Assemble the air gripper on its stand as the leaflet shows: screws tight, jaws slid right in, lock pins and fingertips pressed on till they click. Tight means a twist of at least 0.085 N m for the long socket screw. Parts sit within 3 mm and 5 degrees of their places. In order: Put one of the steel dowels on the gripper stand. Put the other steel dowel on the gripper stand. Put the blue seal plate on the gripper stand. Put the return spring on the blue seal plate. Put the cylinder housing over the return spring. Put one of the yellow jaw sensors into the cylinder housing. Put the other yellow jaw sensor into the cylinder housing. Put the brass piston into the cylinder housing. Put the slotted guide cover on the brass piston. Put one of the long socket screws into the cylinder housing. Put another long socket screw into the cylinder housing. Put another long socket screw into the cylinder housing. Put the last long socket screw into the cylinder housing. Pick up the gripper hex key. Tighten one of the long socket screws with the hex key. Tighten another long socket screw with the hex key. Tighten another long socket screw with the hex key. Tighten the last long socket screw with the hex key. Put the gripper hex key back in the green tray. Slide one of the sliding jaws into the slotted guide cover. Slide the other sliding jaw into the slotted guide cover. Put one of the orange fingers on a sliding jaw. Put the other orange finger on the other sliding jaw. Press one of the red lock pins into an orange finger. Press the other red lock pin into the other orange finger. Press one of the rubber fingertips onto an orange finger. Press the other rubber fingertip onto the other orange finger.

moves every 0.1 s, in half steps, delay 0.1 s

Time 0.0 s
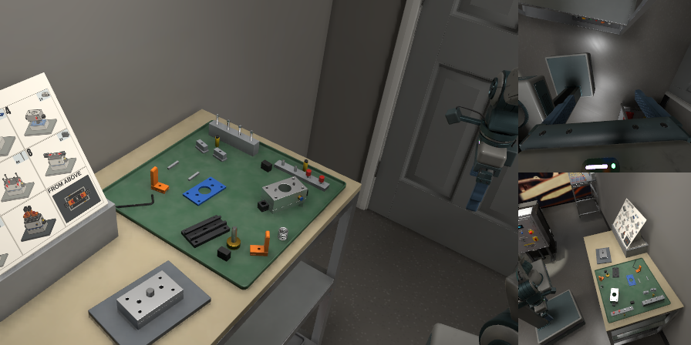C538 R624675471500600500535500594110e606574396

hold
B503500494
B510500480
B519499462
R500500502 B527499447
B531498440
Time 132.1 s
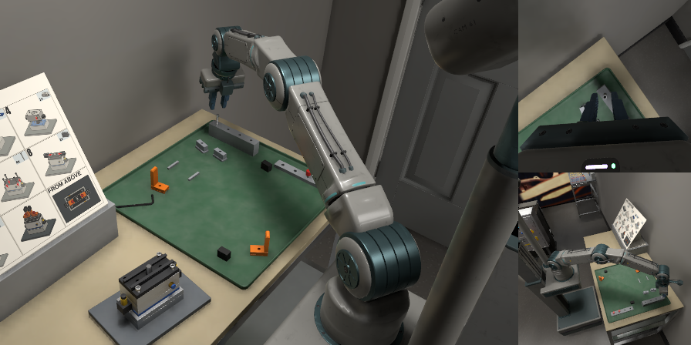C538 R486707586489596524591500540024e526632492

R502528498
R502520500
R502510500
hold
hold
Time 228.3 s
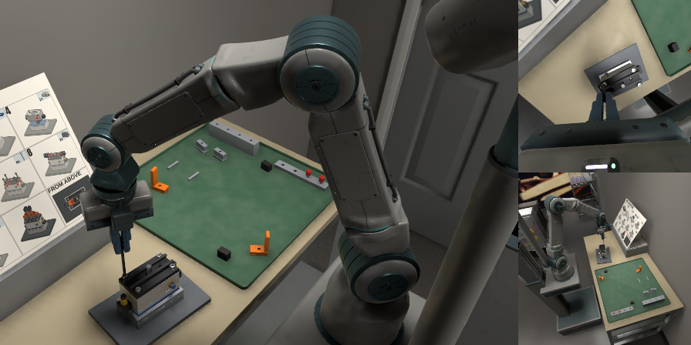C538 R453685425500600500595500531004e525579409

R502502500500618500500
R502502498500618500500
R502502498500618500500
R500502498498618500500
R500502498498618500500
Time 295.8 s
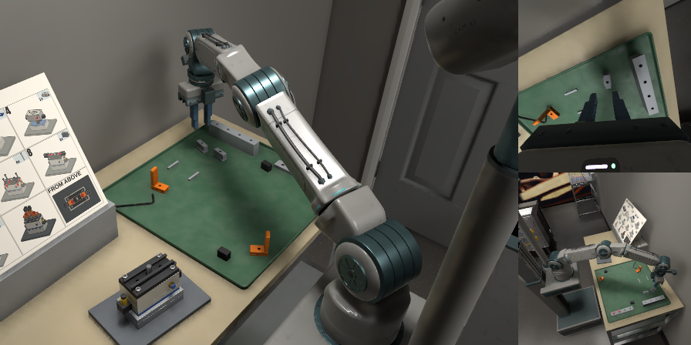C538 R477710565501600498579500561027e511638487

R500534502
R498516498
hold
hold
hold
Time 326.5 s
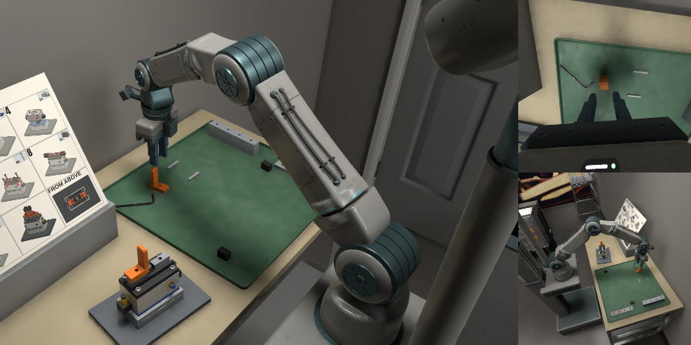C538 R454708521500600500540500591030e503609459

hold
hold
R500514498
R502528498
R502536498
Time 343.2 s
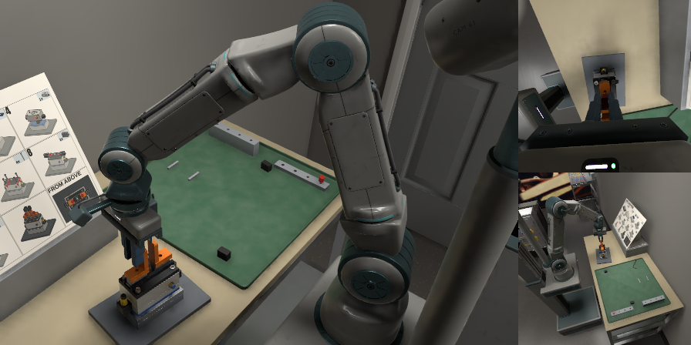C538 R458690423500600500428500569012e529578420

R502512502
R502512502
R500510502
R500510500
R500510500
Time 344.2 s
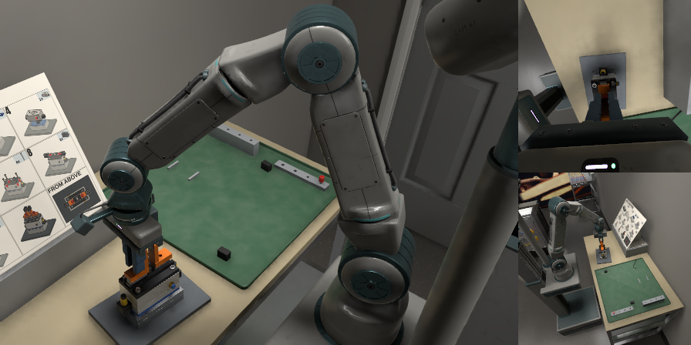C538 R458695424500600500428500569012e526579421

R500516500
R500514500
hold
R500512500500500500500
hold
R498500500
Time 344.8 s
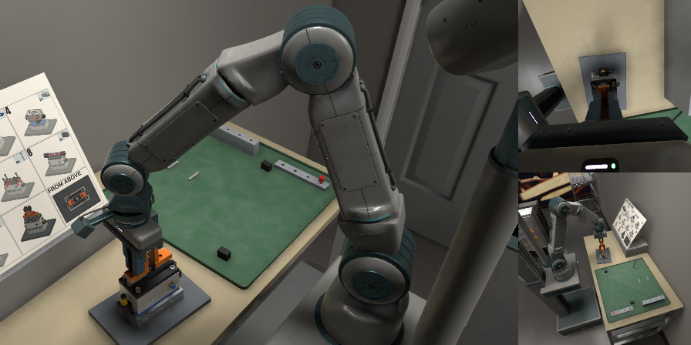C538 R458696424500600501428499569012e525580421

R500500500
hold
hold
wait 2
R500502500500500500514
R500502500500500500508
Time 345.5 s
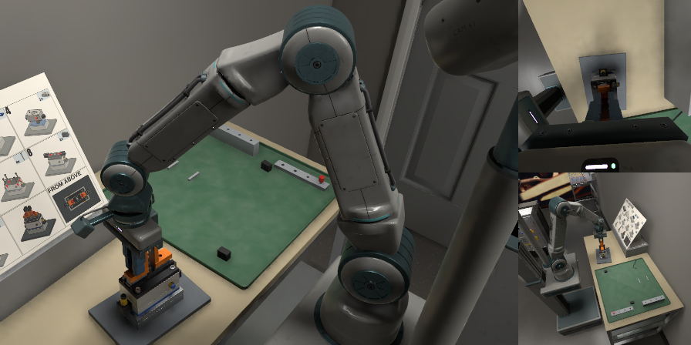C538 R458696424500600500428500569012e525580421

hold
hold
R500498500
R500486500
R502468500
R504440502
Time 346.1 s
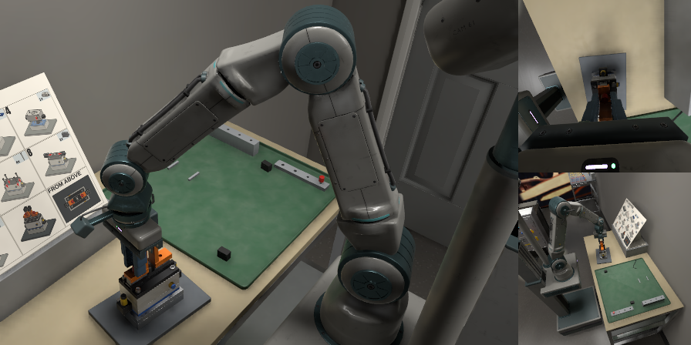C538 R458695424500600500428500569020e526579421

R506418506500500500508
R528424534500504500500
R559450568500508500500
R582476592500512500500
R589490599500512500500
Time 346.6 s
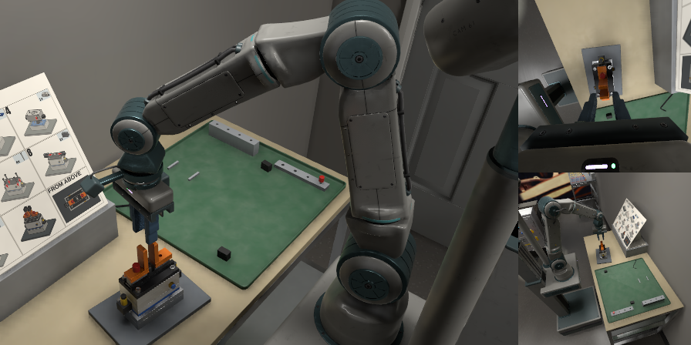C538 R465678431499600500430499571028e540574418

R591498599500514498500
R591500599500514498500
R589500597500512500500
R587500596500512500500
R585500596500514498500
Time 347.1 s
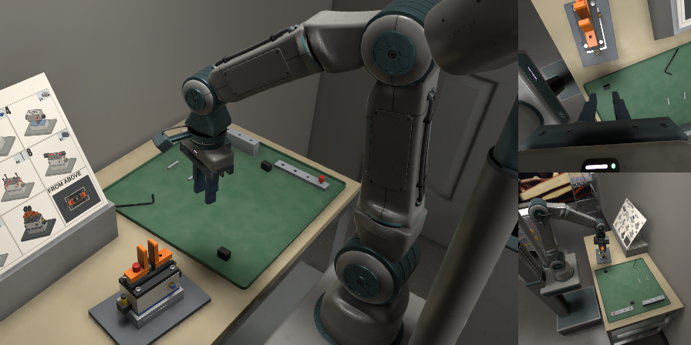C538 R489677458499600500439499579028e553572417

R585498598502514498500
R589498599502512498500
R591500599500512498500
R589502597500514498500
R590502595502514500500
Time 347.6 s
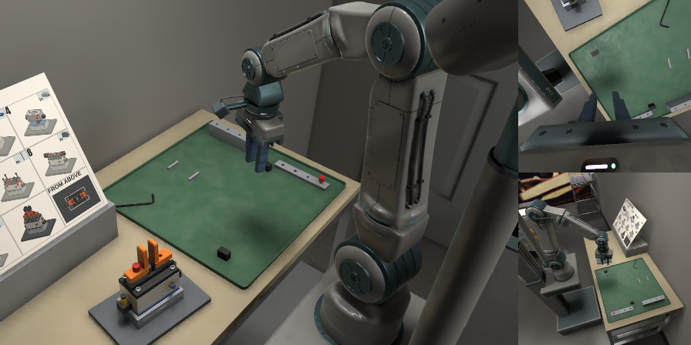C538 R513677485500600500449500586028e555572422

R588502592502512500500
R586500592500512498500
R586500594500512498500
R589500597502514500500
R589500597502514500500
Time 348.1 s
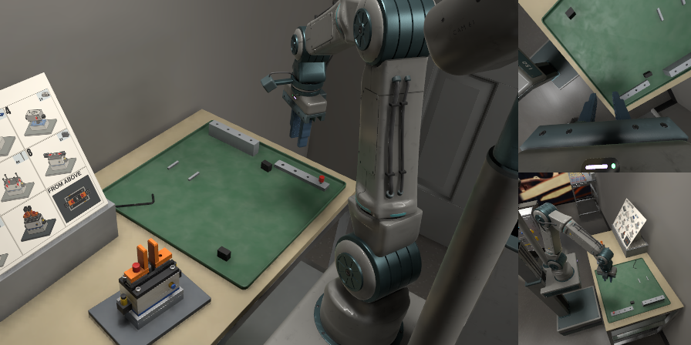C538 R537677510500600500460500592028e552575435

R588502594500512500500
R571520579500510498500
R550540558502508498500
R524556532502504500500
R507562513
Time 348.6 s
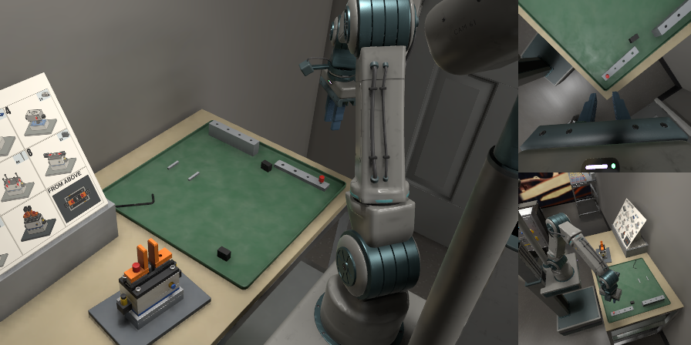C538 R558681533500600500470500595028e551583454

R500566502
R496564500
R496566500
R498566500
R498566500
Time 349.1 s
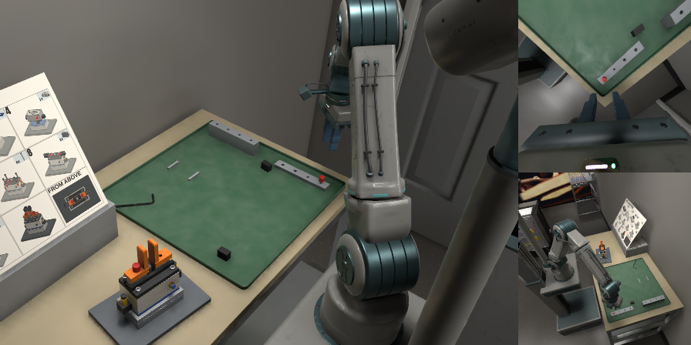C538 R558699534500600500471500596028e550588464

R498566500
R500554500e490524529
R502538498
R500520498
R500508500
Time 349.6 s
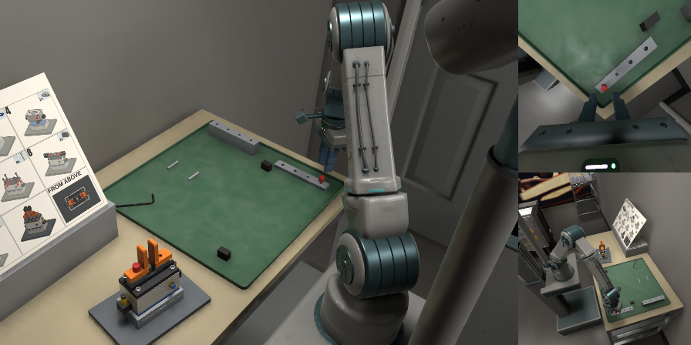C538 R558714534500600500471500596028e549594472

hold
hold
R500512500
R502526500
R502532502
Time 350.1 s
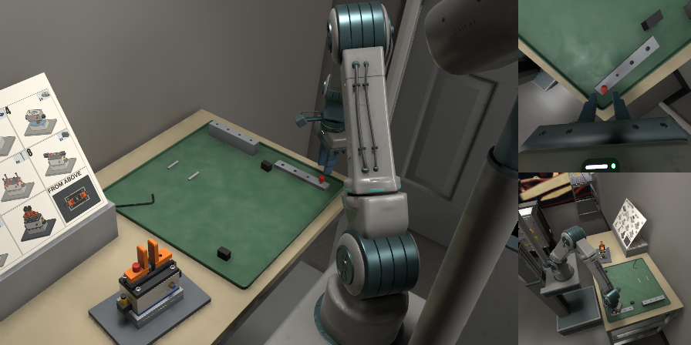C538 R558716534500600500471500596028e549595473

R502532502
R500528502
R500522502
hold
R498502500
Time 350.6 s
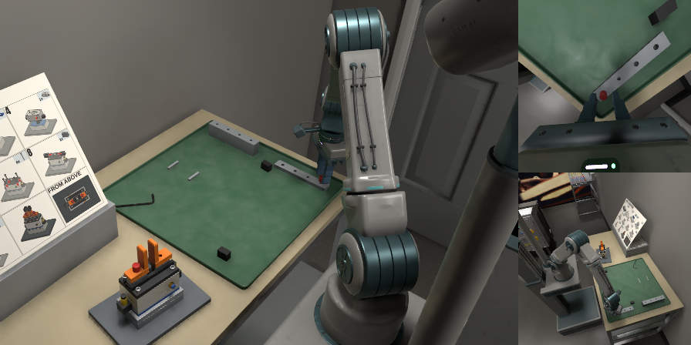C538 R559724535500600500471500596028e549599477

R498500498500500500472
hold
R500500500
hold
hold
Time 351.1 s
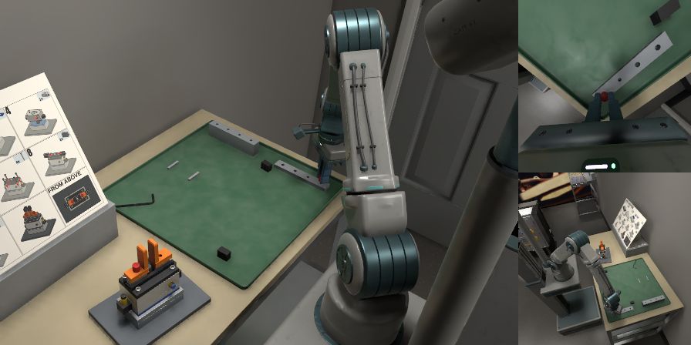C538 R558725535500600500471500596012e549600478

hold
R500482500
R500460500
R500428500
R500402500
R502380500
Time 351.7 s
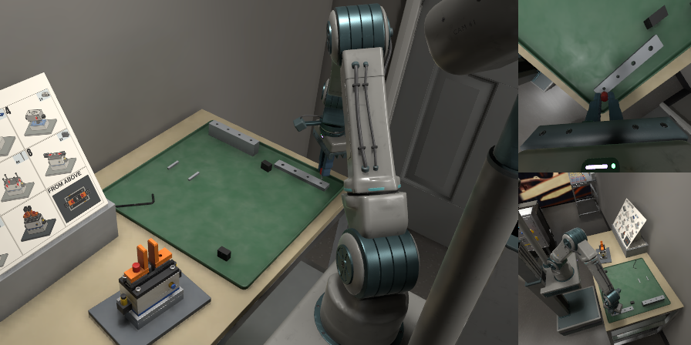C538 R558716535500600500471500596012e549595473

R500372500
R500370500
R494376494
R474398470498496500500
R450426446500492500500
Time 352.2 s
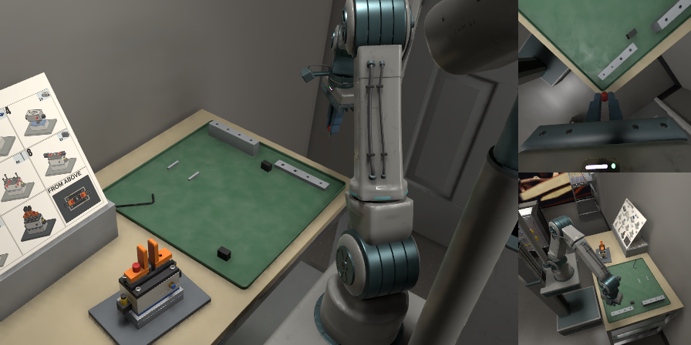C538 R558682534500600501471499596012e552583456

R429460425500488500500
R418486412498486500500
R414498406498486500500
R413498402498486500500
R413498400500486500500
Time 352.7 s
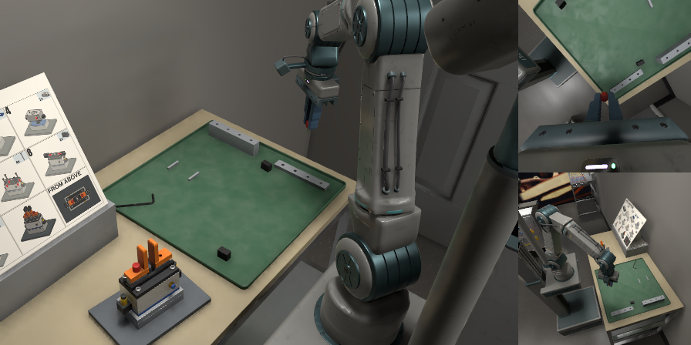C538 R539672514500600500461500592012e553575435

R415500400500486500500
R415500402498486502500
R415500404498486502500
R411500403498486500500
R407500401498486500500
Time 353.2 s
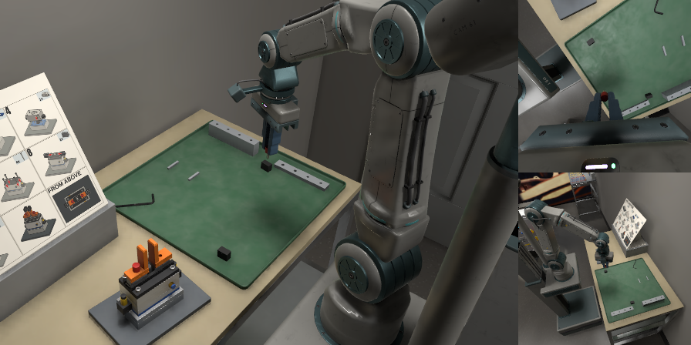C538 R516672487500600501449499586012e557572420

R407500403500486502500
R409500403500486502500
R409500403498484500500
R408500405498484500500
R410500405498486502500
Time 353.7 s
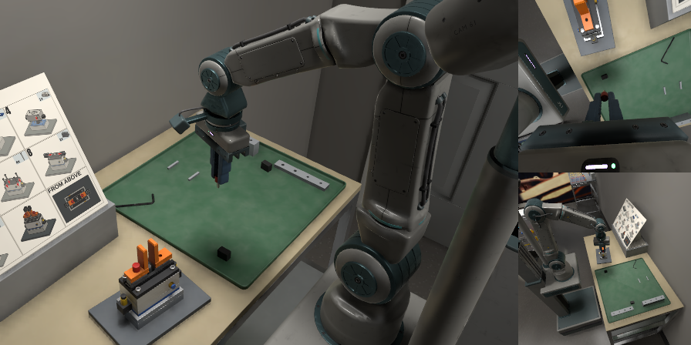C538 R491671460500600501437500578012e555572416

R414502406498488502500
R428512417500488502500
R442524436500490502500
R465538461
R483550483498498500500
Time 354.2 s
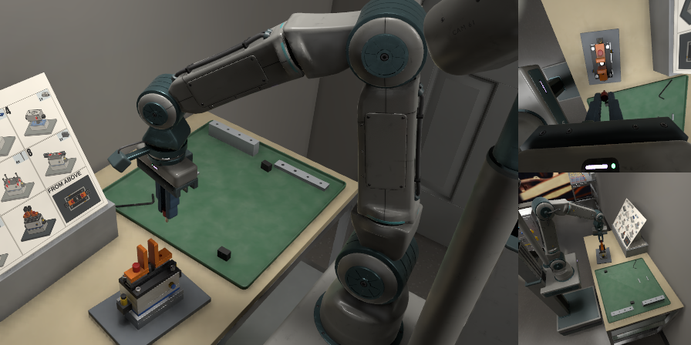C538 R470674437500600500429500570012e546573418

R496552496
R502548502
R504540502
R502530500
R500516500
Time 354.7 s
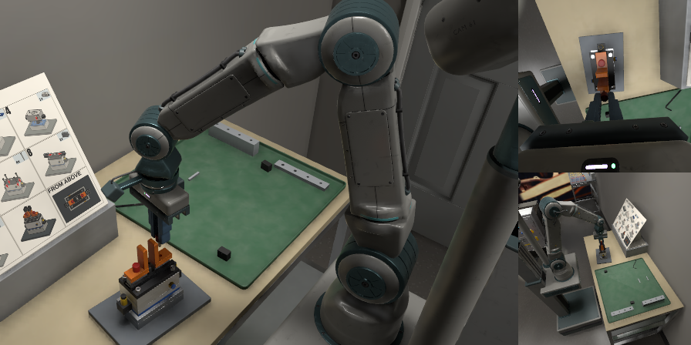C538 R468687435500600500428500569012e538575421

hold
R500500500
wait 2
R500504500
R500510500
R502512500
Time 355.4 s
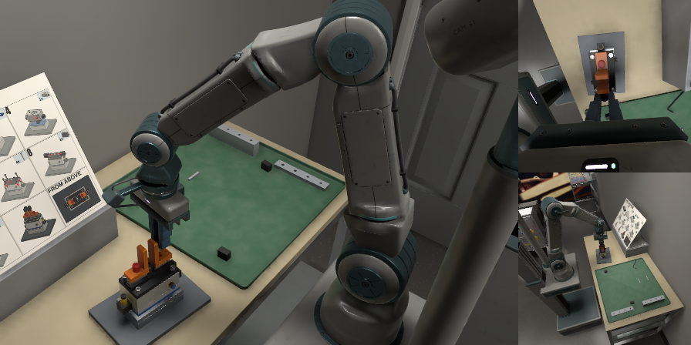C538 R468690435500600500428500569012e536576422

R502512500
R502510500
R500510500
R500512500
R500512500
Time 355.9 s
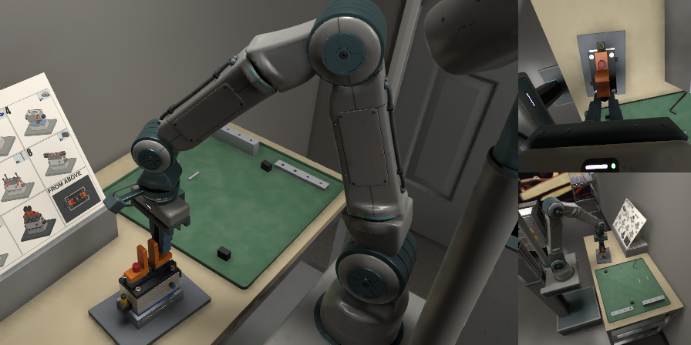C538 R469693434500600500428500569012e534576423

R502512500
R502512500
R500514500
R500514500
R500516500
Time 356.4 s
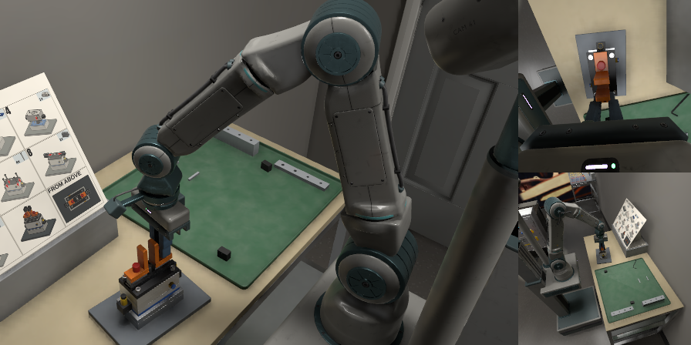C538 R469695435499600500428500569012e533577423

R500516500
hold
R500500500
hold
hold
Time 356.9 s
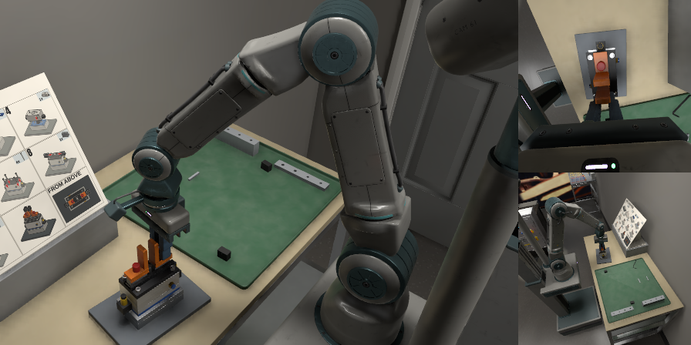C538 R469697434500600500428500569012e532577424

hold
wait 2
R500500500500500500515
R500500500500500500508
hold
hold
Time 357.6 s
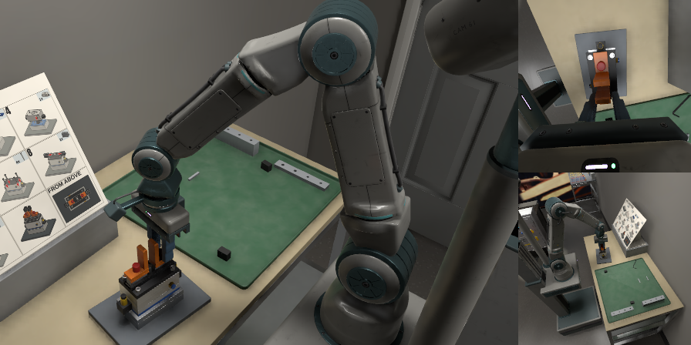C538 R469697434500600500428500569027e532577424

hold
hold
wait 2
R502492500
R502476500
R502452502
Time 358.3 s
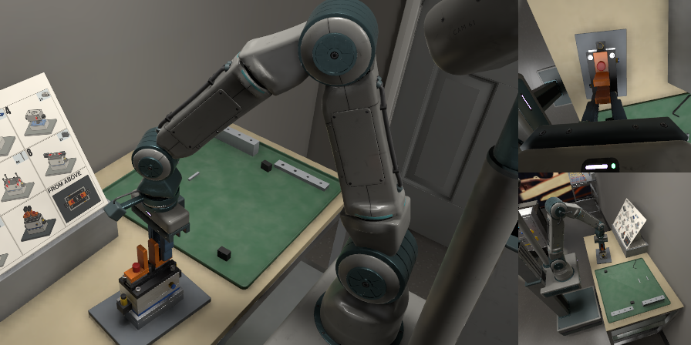C538 R469696434500600500428500569020e532577423

R504424502
R519418517500496500521
R546436551500490500500
R573464579500486500500
R586484590500484498500
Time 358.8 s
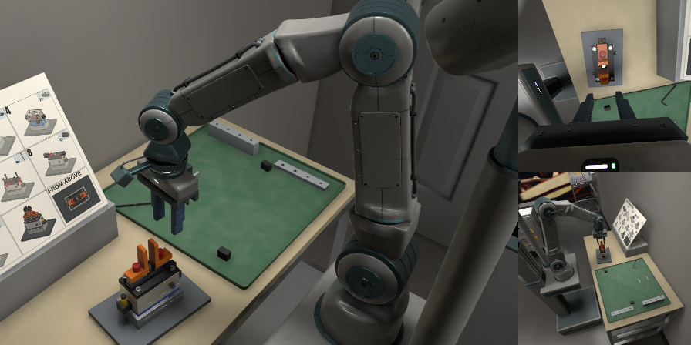C538 R473679440499600500426500567041e545573418

R586498590500484498500
R576508586500484500500
R561522572502486500500
R541544545502492498500
R523562522
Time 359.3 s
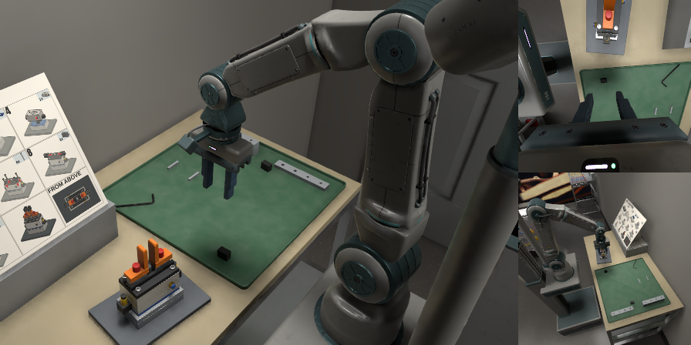C538 R494679463499600500417499555041e554572418

R507566509
R502566504
R500566502
R500566502500498500500
R498568500
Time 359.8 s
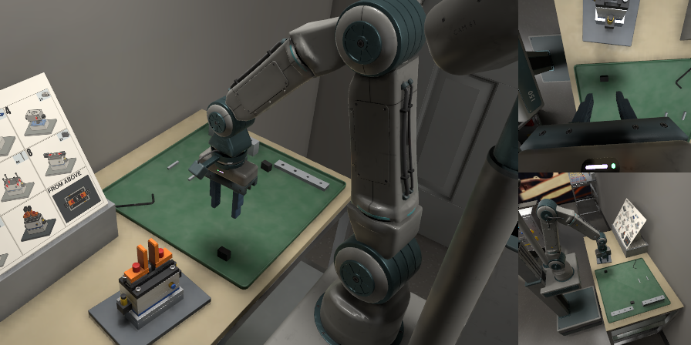C538 R497696466500600500416500554041e545574427

R498568500
R498568500
R500560498
R500544498
R500526498
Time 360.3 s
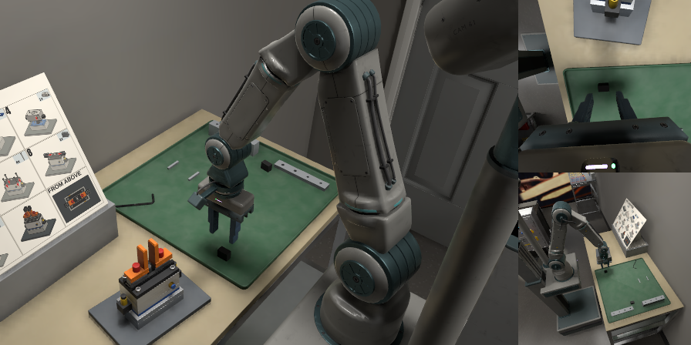C538 R497715466500600500416500554041e532580438

hold
R500502500
hold
hold
R504516502500502500500
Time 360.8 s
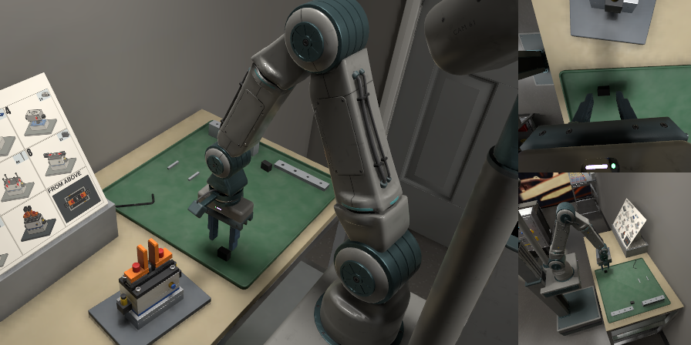C538 R497718465500600500416500554041e530582440

R506532502
R504538504500502500500
R502536502
R502532500
R502526500
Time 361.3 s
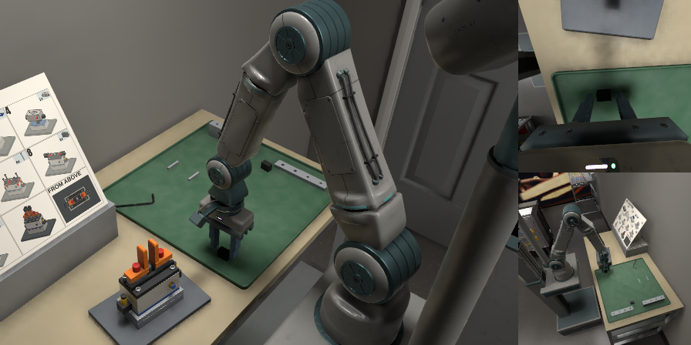C538 R498726466500600500416500555041e525586445

R502514500
R500504500
hold
R500500500500500500460
hold
hold
